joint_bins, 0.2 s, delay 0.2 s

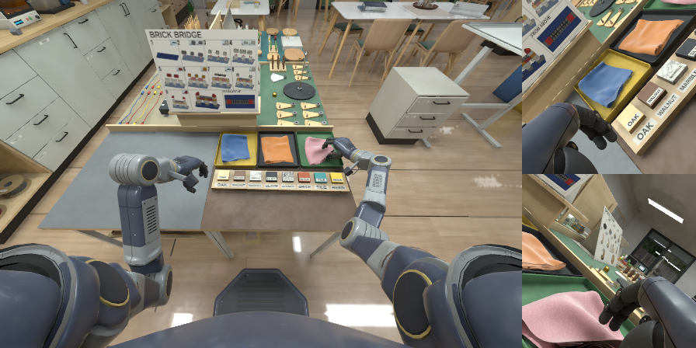R joints 23 37 9 47 67 -59 -87, 670 -312 39, 49 27 -83, 72 40 56, 29, tips 15 25 124, 24 68 125, 6 69 125, -10 40 65, -21 39 58. L joints 46 19 -39 122 25 -100 -10, 429 215 146, 0 0 -100, -96 29 0, 50, tips 15 -14 124, 24 -80 126, 7 -80 126, -10 -41 66, -22 -39 59. Torso joints 533. Base. Head 0 54. Camera 106 0 644, 58 0 -81, 0 -100 0

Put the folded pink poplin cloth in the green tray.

129 127 123 137 115 125 143 76 128 128 128 128 128 128 128 128 128 128 128 128 128 128 128 128 128 128 128 128 128 128 134 128 128 128 128 128 128 128 128 128 128 128 128 128 128 128 128 128 128 128 128 128
